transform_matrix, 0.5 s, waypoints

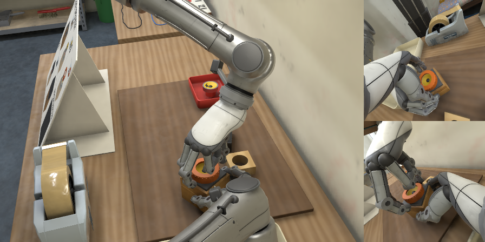R 574 107 48, -36 79 -50, 91 41 0, 66, tips 12 10 134, 25 91 136, 7 92 136, -11 92 132. L 569 117 97, 0 2 -100, 93 38 1, 72, tips 11 -7 134, 26 -96 136, 7 -96 135, -11 -45 66. Base. Camera 341 -431 668, 25 75 -61, 93 -35 -5
right matrix: -0.203 0.911 -0.358 0.574 0.453 0.412 0.791 0.107 0.868 -0.002 -0.496 0.048; gripper: 0.066; thumb: 0.012 0.010 0.134; index: 0.025 0.091 0.136; middle: 0.007 0.092 0.136; ring: -0.011 0.092 0.132
left matrix: -0.379 0.925 0.000 0.569 0.925 0.379 0.017 0.117 0.015 0.007 -1.000 0.097; gripper: 0.072; thumb: 0.011 -0.007 0.134; index: 0.026 -0.096 0.136; middle: 0.007 -0.096 0.135; ring: -0.011 -0.045 0.066
base: 0.000 0.000 0.000

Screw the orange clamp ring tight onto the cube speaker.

right matrix: -0.205 0.911 -0.358 0.573 0.453 0.412 0.790 0.108 0.867 0.000 -0.498 0.047; gripper: 0.051; thumb: 0.015 0.055 0.123; index: 0.023 0.065 0.132; middle: 0.007 0.079 0.133; ring: -0.012 0.086 0.131
left matrix: -0.997 0.079 -0.004 0.569 0.079 0.997 0.018 0.120 0.005 0.017 -1.000 0.096; gripper: 0.074; thumb: 0.012 -0.006 0.134; index: 0.025 -0.095 0.136; ring: -0.011 -0.044 0.071
